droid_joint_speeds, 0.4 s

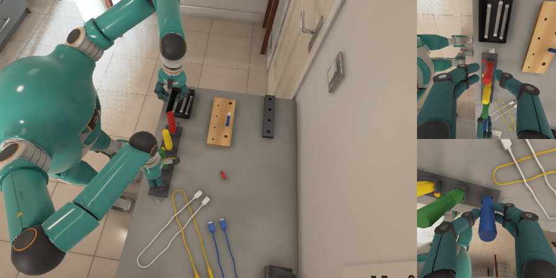R joints 143 75 -97 120 112 -80 143, 439 -164 115, 0 0 -100, 30 -95 0, 20, tips 0 -19 145, 12 18 146, -12 18 147. L joints 142 63 -83 104 -57 96 73, 438 101 199, -12 0 -99, 99 1 -12, 24, tips 0 21 146, 12 -20 146, -12 -21 146. Torso joints 330. Base. Camera 639 -433 948, -6 46 -89, 99 15 2

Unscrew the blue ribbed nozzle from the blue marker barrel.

[-0.11, 0.02, 0.18, 0.01, -0.02, -0.10, -1.93, 0.99, 0.000, 0.055, -0.029, 0.000, -0.038, -0.018, 0.000, -0.043, -0.020, 0.01, 0.00, 0.00, 0.00, 0.01, 0.01, 0.00, 0.80, 0.000, 0.000, 0.000, 0.000, 0.000, 0.000, 0.000, 0.000, 0.000, -0.004, 0.000, 0.000, 0.000]
